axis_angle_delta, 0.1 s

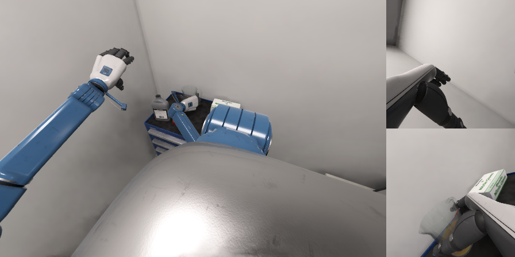R 474 -884 82, 50 -79 -36, -84 -55 3, 113, tips 29 2 180, 29 141 179, -3 131 184, -28 123 175, -47 107 159. L 674 -538 392, 49 -71 -50, 16 64 -75, 136, tips 21 15 175, 30 -149 177, 6 -149 178, -18 -150 173, -40 -147 146. Camera 88 -76 713, 26 -60 -76, -92 -40 0

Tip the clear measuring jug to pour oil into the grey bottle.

right position: 0.1 0.1 -0.2; rotation: 0.64 -0.77 0.03 1.1; gripper: 9.7; thumb: -0.8 3.8 0.0; index: 0.2 -0.8 0.1; middle: 0.0 -0.6 0.0; ring: 0.1 -1.2 0.0; little: 0.1 -1.3 0.0
left position: 0.0 0.0 0.0; thumb: 0.0 0.0 0.0; index: 0.0 0.0 0.0; middle: 0.0 0.0 0.0; little: 0.0 0.0 0.0
